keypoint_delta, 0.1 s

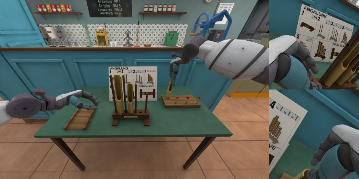R 286 292 625, -1 100 -1, 0 1 100, 2, tips 22 42 153, 24 75 155, 9 54 93. L -225 346 374, 83 56 1, 1 0 -100, 20, tips 21 -38 153, 30 -78 154, 5 -78 155. Base. Head 0 33. Camera 522, 0 55 84, 100 0 0

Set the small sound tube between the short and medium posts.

R502502501500499496500499505t500500500i500500500m500500500 L500500500500500495500500504t500500500i500500500 B500500500
